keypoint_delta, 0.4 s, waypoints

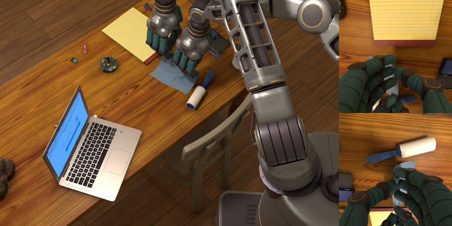R 125 1581 1252, -5 100 4, -68 0 -73, 0, tips 0 -11 229, 37 8 232, 0 16 235, -37 8 232. L 20 1582 1350, 4 100 -5, 68 1 73, 0, tips 0 10 229, 37 -9 232, 0 -16 234, -37 -9 232. Camera 1679, 2 84 54, 100 -2 0

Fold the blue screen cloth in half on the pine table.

R495505518501500501499500492t500507497i500500500m500491497r500500500 L485505502502501506499501497t500496498i500499500m500507498r500500500
